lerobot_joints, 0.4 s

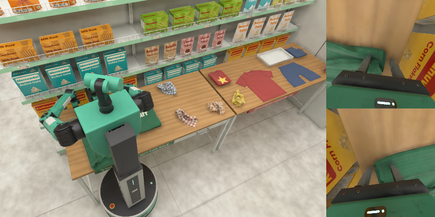R joints 56 8 -73 54 60 -80 -41, 669 -45 820, -6 3 -100, -99 11 7, 56. L joints 58 16 -75 54 -116 79 120, 690 135 820, -6 -1 -100, 99 -11 -6, 56. Torso joints 769. Base. Camera -728 154 2359, 52 -36 -77, -52 -85 4
{"right_j1.pos": 56.3, "right_j2.pos": 8.3, "right_j3.pos": -73.1, "right_j4.pos": 53.8, "right_j5.pos": 60.0, "right_j6.pos": -80.4, "right_j7.pos": -40.7, "right_grip.pos": 51, "left_j1.pos": 58.1, "left_j2.pos": 15.7, "left_j3.pos": -74.9, "left_j4.pos": 53.8, "left_j5.pos": -115.8, "left_j6.pos": 78.9, "left_j7.pos": 120.4, "left_grip.pos": 51, "t1.pos": 768.7, "forward.pos": 0.0, "left.pos": 0.0, "turn_left.pos": 0.0}

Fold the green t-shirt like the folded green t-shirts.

{"right_j1.pos": 55.7, "right_j2.pos": 8.7, "right_j3.pos": -73.0, "right_j4.pos": 54.7, "right_j5.pos": 59.7, "right_j6.pos": -79.8, "right_j7.pos": -40.3, "right_grip.pos": 43, "left_j1.pos": 57.7, "left_j2.pos": 15.8, "left_j3.pos": -75.0, "left_j4.pos": 54.1, "left_j5.pos": -115.9, "left_j6.pos": 78.7, "left_j7.pos": 120.6, "left_grip.pos": 43, "t1.pos": 768.6, "forward.pos": 0.0, "left.pos": 0.0, "turn_left.pos": 0.0}
